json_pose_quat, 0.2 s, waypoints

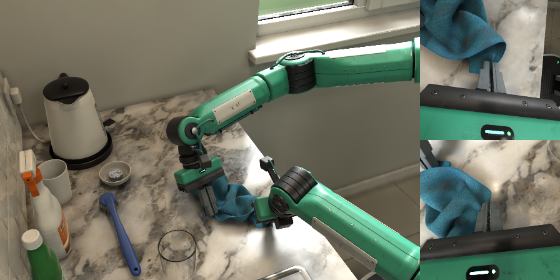R 715 -287 929, -12 52 -85, 97 23 1, 3. L 596 -208 929, -5 -42 -90, -99 15 -1, 3. Camera 964 336 1697, -28 -72 -63, -93 37 0
{"right": {"position": [0.715, -0.287, 0.929], "rotation": [0.215, -0.596, -0.753, -0.175], "gripper": 0.003}, "left": {"position": [0.596, -0.208, 0.929], "rotation": [0.163, 0.637, -0.739, 0.147], "gripper": 0.003}}

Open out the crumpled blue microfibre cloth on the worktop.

{"right": {"position": [0.714, -0.297, 0.942], "rotation": [0.211, -0.599, -0.752, -0.177], "gripper": 0.000}, "left": {"position": [0.599, -0.205, 0.944], "rotation": [0.160, 0.632, -0.743, 0.153], "gripper": 0.000}}
